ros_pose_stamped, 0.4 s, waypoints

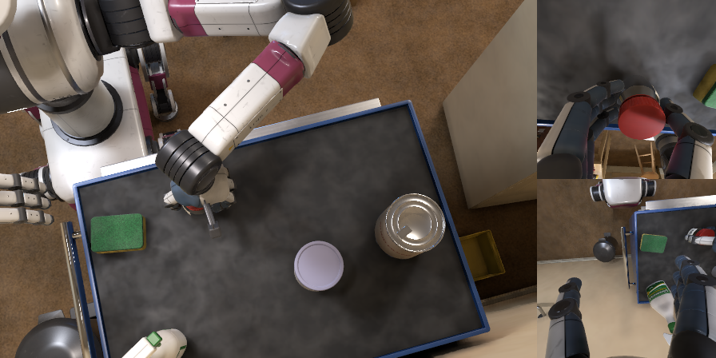R 460 3 1256, 0 0 -100, 0 100 0, 126, tips 0 -75 145, 23 74 147, 0 74 147, -23 74 147. L 452 285 1010, 0 0 -100, 0 -100 0, 61, tips 0 56 145, 23 -12 147, 0 -23 147, -23 -15 147. Camera 691 338 2023, -23 6 -97, 26 97 0
right_pose: {position: {x: 0.4603, y: 0.0030, z: 1.2563}, orientation: {x: 0.000, y: 1.000, z: 0.000, w: 0.000}}
right_gripper: {position: 0.1261}
right_thumb: {thumb_x: 0.0000, thumb_y: -0.0753, thumb_z: 0.1451}
right_index: {index_x: 0.0230, index_y: 0.0736, index_z: 0.1467}
right_middle: {middle_x: 0.0000, middle_y: 0.0736, middle_z: 0.1467}
right_ring: {ring_x: -0.0230, ring_y: 0.0736, ring_z: 0.1467}
left_pose: {position: {x: 0.4519, y: 0.2850, z: 1.0101}, orientation: {x: -1.000, y: -0.001, z: -0.001, w: 0.001}}
left_gripper: {position: 0.0612}
left_thumb: {thumb_x: 0.0000, thumb_y: 0.0557, thumb_z: 0.1446}
left_index: {index_x: 0.0230, index_y: -0.0122, index_z: 0.1468}
left_middle: {middle_x: 0.0000, middle_y: -0.0232, middle_z: 0.1467}
left_ring: {ring_x: -0.0230, ring_y: -0.0147, ring_z: 0.1474}

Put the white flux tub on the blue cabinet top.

right_pose: {position: {x: 0.4602, y: 0.0029, z: 1.2564}, orientation: {x: 0.000, y: 1.000, z: 0.000, w: 0.000}}
left_pose: {position: {x: 0.4519, y: 0.2850, z: 1.0102}, orientation: {x: -1.000, y: -0.001, z: 0.006, w: -0.003}}
left_gripper: {position: 0.1246}
left_thumb: {thumb_x: 0.0000, thumb_y: 0.0764, thumb_z: 0.1447}
left_index: {index_x: 0.0230, index_y: -0.0675, index_z: 0.1470}
left_middle: {middle_x: 0.0000, middle_y: -0.0696, middle_z: 0.1463}
left_ring: {ring_x: -0.0230, ring_y: -0.0655, ring_z: 0.1473}
